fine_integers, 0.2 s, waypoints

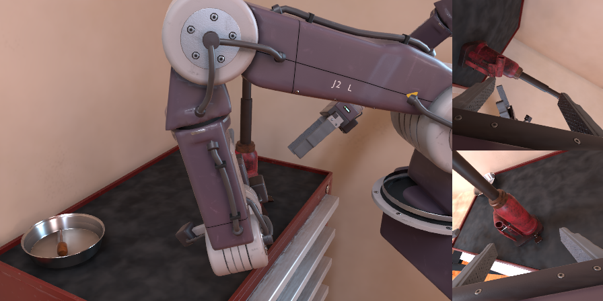R 520 154 132, 3 76 -65, 89 -31 -33, 110. L 356 348 187, 95 -29 -7, 14 25 96, 110. Camera -332 567 523, 88 -26 -39, -28 -96 1
51963,15397,13232,-20129,-12212,-5917,11000,35625,34819,18671,12067,11844,7547,11000

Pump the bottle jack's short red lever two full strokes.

done
